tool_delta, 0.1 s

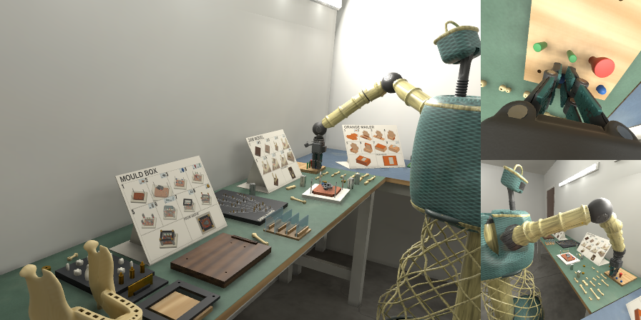R 496 590 2493, 0 100 0, 50 0 87, 10. Base. Camera 1487, 1 22 97, 100 -4 0

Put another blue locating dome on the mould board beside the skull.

R500500490500500500490 B500500500
